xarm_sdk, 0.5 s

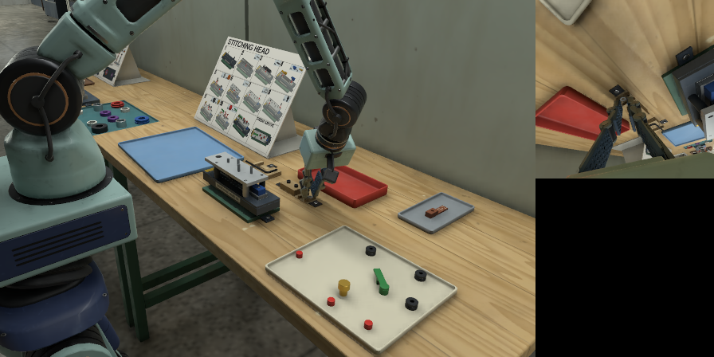R 545 -19 33, 18 46 -87, -93 38 0, 13. Base. Camera -107 -693 522, 55 71 -45, 79 -61 1
arm.set_servo_cartesian([544.8, -19.5, 33.4, 179.8, 29.8, -112.2])
arm.set_gripper_position(81)
base.move(0.0, 0.0, 0.0)

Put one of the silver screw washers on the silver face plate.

arm.set_servo_cartesian([544.0, -19.4, 52.6, 179.9, 29.7, -112.2])
arm.set_gripper_position(60)
base.move(-0.1, -0.1, 0.0)
